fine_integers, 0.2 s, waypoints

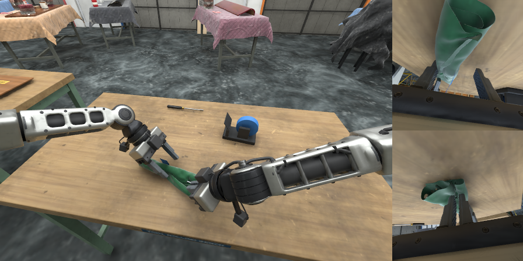R 362 24 883, 35 54 -77, -84 55 -1, 7. L 439 105 876, -20 -61 -77, 95 -32 0, 66. Base. Camera 123 4 1325, 73 3 -68, 5 -100 0
36151,2371,88318,-11888,21889,4271,715,43855,10527,87567,21320,15315,-7757,6588,0,0,0

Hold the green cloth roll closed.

36152,2371,88018,-11892,21888,4274,858,43861,10540,87550,21313,15316,-7754,6586,-9,6,0
